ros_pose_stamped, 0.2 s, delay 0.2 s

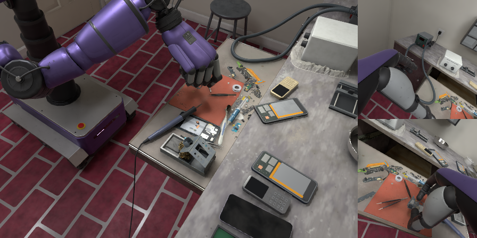R 870 93 62, 2 8 -100, 99 -10 1, 17, tips 29 52 195, 29 113 198, 11 77 118, -17 73 105, -38 71 95. L 740 507 268, 56 -56 -61, -67 -74 7, 168, tips 26 18 216, 37 -182 218, 7 -183 219, -22 -184 213, -49 -181 180. Camera 1205 -576 743, -33 54 -78, 84 55 2
right_pose: {position: {x: 0.8702, y: 0.0929, z: 0.0617}, orientation: {x: -0.742, y: -0.669, z: -0.035, w: 0.023}}
right_gripper: {position: 0.0170}
right_thumb: {thumb_x: 0.0292, thumb_y: 0.0516, thumb_z: 0.1952}
right_index: {index_x: 0.0294, index_y: 0.1127, index_z: 0.1983}
right_middle: {middle_x: 0.0108, middle_y: 0.0769, middle_z: 0.1175}
right_ring: {ring_x: -0.0174, ring_y: 0.0725, ring_z: 0.1047}
right_little: {little_x: -0.0376, little_y: 0.0712, little_z: 0.0947}
left_pose: {position: {x: 0.7402, y: 0.5070, z: 0.2685}, orientation: {x: 0.844, y: -0.308, z: 0.398, w: 0.187}}
left_gripper: {position: 0.1680}
left_thumb: {thumb_x: 0.0262, thumb_y: 0.0185, thumb_z: 0.2162}
left_index: {index_x: 0.0369, index_y: -0.1823, index_z: 0.2183}
left_middle: {middle_x: 0.0070, middle_y: -0.1829, middle_z: 0.2193}
left_ring: {ring_x: -0.0219, ring_y: -0.1840, ring_z: 0.2127}
left_little: {little_x: -0.0491, little_y: -0.1807, little_z: 0.1800}

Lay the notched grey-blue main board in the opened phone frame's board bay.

right_pose: {position: {x: 0.9102, y: 0.0460, z: 0.0809}, orientation: {x: -0.697, y: -0.717, z: -0.021, w: 0.012}}
right_gripper: {position: 0.0022}
right_thumb: {thumb_x: 0.0299, thumb_y: 0.0538, thumb_z: 0.1946}
right_index: {index_x: 0.0302, index_y: 0.1100, index_z: 0.1966}
right_middle: {middle_x: 0.0108, middle_y: 0.0769, middle_z: 0.1176}
right_ring: {ring_x: -0.0176, ring_y: 0.0726, ring_z: 0.1046}
right_little: {little_x: -0.0368, little_y: 0.0712, little_z: 0.0948}
left_pose: {position: {x: 0.7402, y: 0.5068, z: 0.2685}, orientation: {x: 0.844, y: -0.308, z: 0.398, w: 0.187}}
